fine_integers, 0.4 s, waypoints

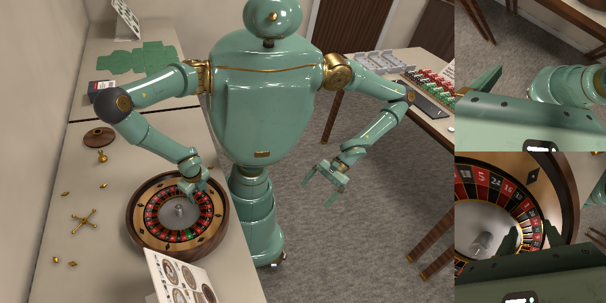R 233 -249 896, -10 12 -99, -64 75 16, 54. L 267 194 894, 27 -58 -77, -90 -43 0, 110. Base. Camera 913 -245 1754, -72 11 -68, 12 99 3
23317,-24898,89573,10611,-28941,-2275,5351,26724,19442,89362,22406,-14175,8067,11000,0,0,0

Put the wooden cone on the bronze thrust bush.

24192,-26657,94288,10255,-29133,-2215,5751,26725,19442,89360,22407,-14175,8067,11000,3,-1,1
